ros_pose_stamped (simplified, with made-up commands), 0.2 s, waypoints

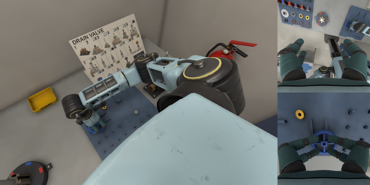R 392 -105 40, -3 -15 -99, -98 22 -1, 19, tips 19 -18 109, 19 17 109, -19 18 109, -19 -18 109. L 394 241 580, 0 0 -100, 0 -100 0, 100, tips 19 58 131, 19 -58 131, -19 -58 131, -19 58 131. Base. Head -52 58. Camera 96 -54 668, 32 -42 -85, -79 -61 0
right_pose: {position: {x: 0.3917, y: -0.1051, z: 0.0396}, orientation: {x: 0.622, y: -0.779, z: 0.050, w: 0.059}}
right_gripper: {position: 0.0194}
right_thumb: {thumb_x: 0.0186, thumb_y: -0.0182, thumb_z: 0.1092}
right_index: {index_x: 0.0186, index_y: 0.0175, index_z: 0.1090}
right_middle: {middle_x: -0.0186, middle_y: 0.0179, middle_z: 0.1090}
right_ring: {ring_x: -0.0186, ring_y: -0.0178, ring_z: 0.1090}
left_pose: {position: {x: 0.3938, y: 0.2411, z: 0.5802}, orientation: {x: 1.000, y: 0.001, z: -0.001, w: 0.000}}
left_gripper: {position: 0.1000}
left_thumb: {thumb_x: 0.0186, thumb_y: 0.0580, thumb_z: 0.1309}
left_index: {index_x: 0.0186, index_y: -0.0582, index_z: 0.1309}
left_middle: {middle_x: -0.0186, middle_y: -0.0582, middle_z: 0.1309}
left_ring: {ring_x: -0.0186, ring_y: 0.0580, ring_z: 0.1308}
base: {forward: 0.0000, left: 0.0000, turn_left: 0.000}
head: {pan: -0.910, tilt: 1.010}

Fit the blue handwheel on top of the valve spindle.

right_pose: {position: {x: 0.3901, y: -0.1078, z: 0.0191}, orientation: {x: 0.634, y: -0.770, z: 0.048, w: 0.058}}
right_gripper: {position: 0.0197}
right_thumb: {thumb_x: 0.0186, thumb_y: -0.0183, thumb_z: 0.1093}
right_index: {index_x: 0.0186, index_y: 0.0177, index_z: 0.1092}
right_middle: {middle_x: -0.0186, middle_y: 0.0184, middle_z: 0.1092}
right_ring: {ring_x: -0.0186, ring_y: -0.0184, ring_z: 0.1092}
left_pose: {position: {x: 0.3938, y: 0.2413, z: 0.5801}, orientation: {x: 1.000, y: 0.000, z: -0.001, w: 0.000}}
left_gripper: {position: 0.0996}
left_thumb: {thumb_x: 0.0186, thumb_y: 0.0582, thumb_z: 0.1308}
left_index: {index_x: 0.0186, index_y: -0.0578, index_z: 0.1308}
left_middle: {middle_x: -0.0186, middle_y: -0.0578, middle_z: 0.1308}
left_ring: {ring_x: -0.0186, ring_y: 0.0576, ring_z: 0.1307}
base: {forward: -0.0001, left: 0.0000, turn_left: 0.000}
